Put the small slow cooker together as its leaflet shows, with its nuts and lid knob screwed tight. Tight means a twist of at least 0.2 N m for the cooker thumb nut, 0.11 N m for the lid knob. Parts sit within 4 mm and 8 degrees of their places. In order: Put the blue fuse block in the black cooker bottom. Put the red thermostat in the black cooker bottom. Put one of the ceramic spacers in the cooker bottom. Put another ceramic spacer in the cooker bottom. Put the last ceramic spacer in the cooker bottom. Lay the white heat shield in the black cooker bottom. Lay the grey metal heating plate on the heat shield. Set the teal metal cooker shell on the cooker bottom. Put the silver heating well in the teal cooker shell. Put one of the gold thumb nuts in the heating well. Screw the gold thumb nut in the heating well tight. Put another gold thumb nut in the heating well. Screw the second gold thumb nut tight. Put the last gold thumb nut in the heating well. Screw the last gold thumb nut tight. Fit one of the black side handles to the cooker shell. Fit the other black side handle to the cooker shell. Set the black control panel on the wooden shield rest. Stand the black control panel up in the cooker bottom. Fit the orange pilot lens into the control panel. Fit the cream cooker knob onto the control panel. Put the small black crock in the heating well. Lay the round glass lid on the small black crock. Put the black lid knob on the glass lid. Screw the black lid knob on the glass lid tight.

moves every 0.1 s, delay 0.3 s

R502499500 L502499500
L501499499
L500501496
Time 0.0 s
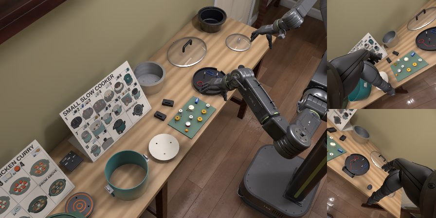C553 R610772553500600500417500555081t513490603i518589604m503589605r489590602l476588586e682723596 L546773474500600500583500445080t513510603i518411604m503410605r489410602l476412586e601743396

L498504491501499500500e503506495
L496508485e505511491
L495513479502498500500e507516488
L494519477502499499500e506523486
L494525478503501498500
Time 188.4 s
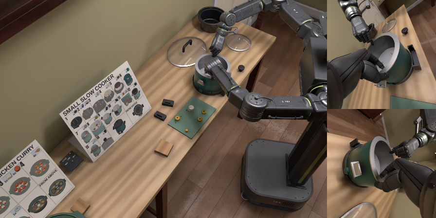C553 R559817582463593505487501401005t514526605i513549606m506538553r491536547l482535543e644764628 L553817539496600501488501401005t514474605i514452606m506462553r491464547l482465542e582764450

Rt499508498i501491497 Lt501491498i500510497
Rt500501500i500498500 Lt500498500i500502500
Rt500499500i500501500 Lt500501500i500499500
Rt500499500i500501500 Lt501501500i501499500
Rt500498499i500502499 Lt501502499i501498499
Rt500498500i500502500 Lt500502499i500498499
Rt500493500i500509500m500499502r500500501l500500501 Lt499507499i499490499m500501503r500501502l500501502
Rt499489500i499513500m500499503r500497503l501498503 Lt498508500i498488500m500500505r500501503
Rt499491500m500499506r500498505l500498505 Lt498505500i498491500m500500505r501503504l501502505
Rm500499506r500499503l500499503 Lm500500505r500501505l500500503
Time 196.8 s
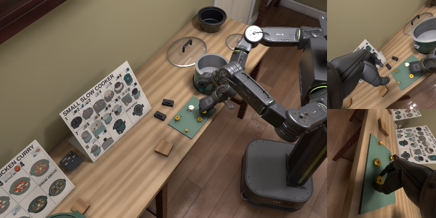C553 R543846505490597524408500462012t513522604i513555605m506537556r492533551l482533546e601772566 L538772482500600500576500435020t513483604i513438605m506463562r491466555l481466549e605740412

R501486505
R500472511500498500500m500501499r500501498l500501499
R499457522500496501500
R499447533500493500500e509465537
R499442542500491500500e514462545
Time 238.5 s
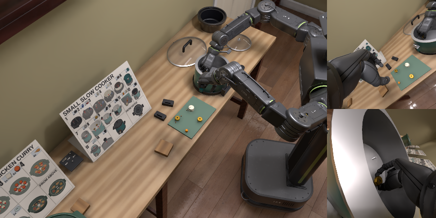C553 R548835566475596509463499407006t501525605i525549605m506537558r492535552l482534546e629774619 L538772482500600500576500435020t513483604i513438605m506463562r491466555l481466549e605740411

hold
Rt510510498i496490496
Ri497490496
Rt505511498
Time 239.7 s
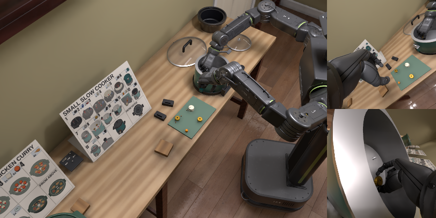C553 R548835565475596509463499407015t503520605i522557605m506537558r492535552l482534546e629775619 L538772482500600500576500435020t513483604i513438605m506463562r491466555l481466549e605740411

Rt504500499i496502500m500499504r500500502l500499502
Rl500499503
Rt505509499i495500500m500499503r500499503l500499503
Rt502506500i498497500
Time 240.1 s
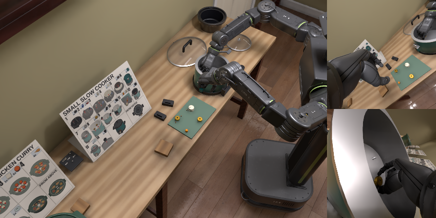C553 R548835566475596509463499407017t507519605i518559605m506537559r492535553l482534547e629775619 L538772482500600500576500435020t513483604i513438605m506463562r491466555l481466549e605740411

Rt501500500i499496500
Ri500495500
Ri500495500
Ri500495500
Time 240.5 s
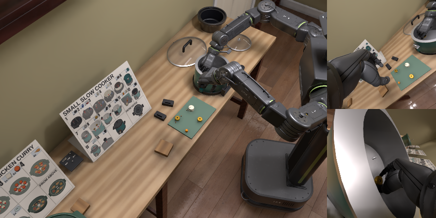C553 R548835566475596509463499407014t512520605i513558605m506536562r492534556l482533550e629775619 L538772482500600500576500435020t513483604i513438605m506463562r491466555l481466549e605740411

Rt500502500i500498500
Rt501508499i501495499m500501499r500500499
Rt501513498i501491497m500500497r500500497l501500498
Rt501513497i502489496
Rt501514497i502487496m500500497
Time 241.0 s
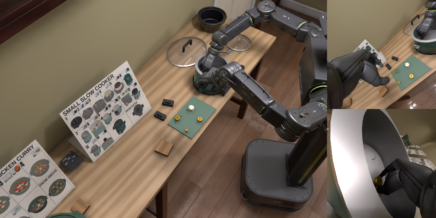C553 R548835565475596509463499407014t512519605i513555606m506536562r492534556l482533550e629775619 L538772482500600500576500435020t513483604i513438605m506463562r491466555l481466549e605740411

Rm500500497r500500498l501500498
Rr500500498
Rm500500497r500500498l500500498
hold
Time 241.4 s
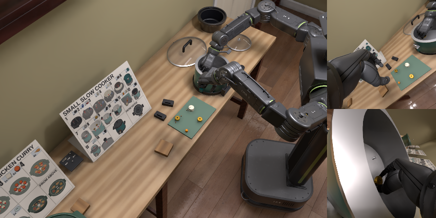C553 R548835566475596509463499407012t513521605i513554605m506536557r492534552l483533547e629775619 L538772482500600500576500435020t513483604i513438605m506463562r491466555l481466549e605740411

Rm500500497r499500498l500500498
hold
hold
Rm500501499r500501498l500501499
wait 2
Rt501510498i502491497m500500501r500500501l500500501
Rt500498500i500502500m500499502r500499502l500499502
Rt499495500i500505500m500499503r500499503
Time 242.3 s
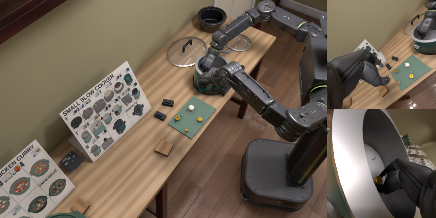C553 R548835566475596509463499407013t513520605i513554605m506537554r492534549l482533544e629775619 L538772482500600500576500435020t513483604i513438605m506463562r491466555l481466549e605740411

Rt495496500i504503500l500499502
Rt489500500i510500500m500500502r500500502
Rt486505500i514495500r500500502l501500502
Rt488507500i511494500m500500502
Rt496509500i504492499
Rt505512500i496489498r500500501
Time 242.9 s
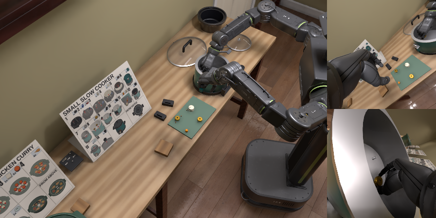C553 R548835565475596509463499407017t505517605i520557605m506536557r492534552l482532547e629775619 L538772482500600500576500435020t513483604i513438605m506463562r491466555l481466549e605740411

Rt511514499i493486497
Rt512509500i493489497l500500501
Rt512508499m500500501
Ri493490496r500500501
